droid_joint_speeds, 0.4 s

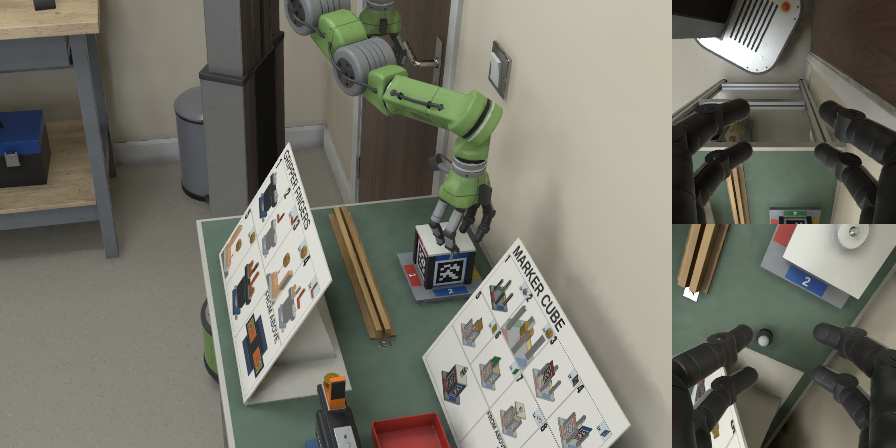R joints 36 32 23 48 133 129 39, 527 -530 987, 0 -1 -100, 53 85 -1, 43, tips 18 -29 147, 18 29 147, -18 29 146, -18 -29 146. L joints -58 -57 90 81 64 -153 -30, 227 -37 1041, 0 0 -100, 88 47 0, 49, tips 18 33 146, 18 -33 146, -18 -33 146, -18 33 146. Torso joints 826. Base. Camera 697 -1882 2025, -23 76 -60, 95 30 2

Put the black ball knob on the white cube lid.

[0.07, 0.44, -0.37, -0.24, 0.18, -0.26, 0.74, 0.66, 0.000, 0.000, 0.000, 0.000, 0.000, 0.000, 0.000, 0.000, 0.000, 0.000, 0.000, 0.000, 0.00, 0.00, 0.00, 0.00, 0.00, 0.00, 0.00, 0.61, 0.000, 0.000, 0.000, 0.000, 0.000, 0.000, 0.000, 0.000, 0.000, 0.000, 0.000, 0.000, 0.000, 0.000, 0.000, 0.000]
